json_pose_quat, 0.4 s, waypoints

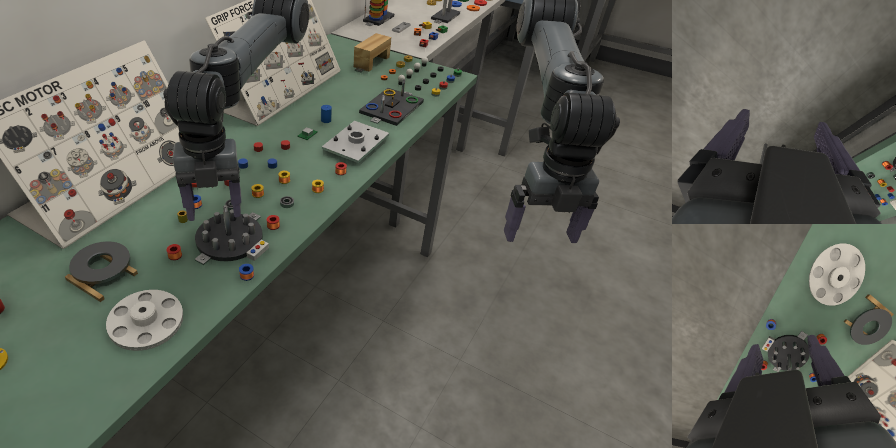R 521 -376 194, 0 0 -100, 16 -99 0, 65. L 570 169 201, 0 0 -100, 0 -100 0, 94. Base. Camera 1244 -185 788, -76 2 -65, 0 100 3
{"right": {"position": [0.521, -0.376, 0.194], "rotation": [0.001, -0.997, -0.080, 0.000], "gripper": 0.065}, "left": {"position": [0.570, 0.169, 0.201], "rotation": [0.000, 1.000, 0.000, 0.000], "gripper": 0.094}, "base": [0.000, 0.000, 0.000]}

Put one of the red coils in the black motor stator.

{"right": {"position": [0.459, -0.460, 0.129], "rotation": [0.000, -0.982, -0.189, 0.001], "gripper": 0.052}}
